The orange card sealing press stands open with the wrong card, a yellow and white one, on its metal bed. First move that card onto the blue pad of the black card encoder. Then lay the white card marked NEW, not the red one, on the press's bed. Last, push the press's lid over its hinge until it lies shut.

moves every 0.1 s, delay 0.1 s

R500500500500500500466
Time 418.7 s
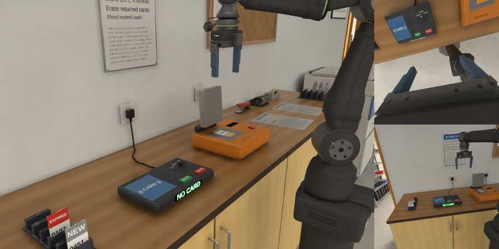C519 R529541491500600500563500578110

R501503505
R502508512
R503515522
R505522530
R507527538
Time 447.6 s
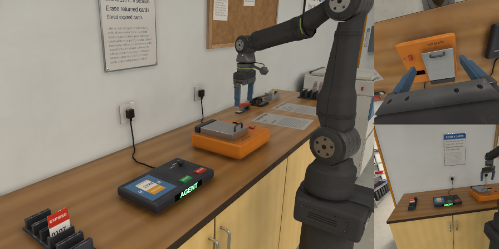C519 R558581559500600500443500418110

done
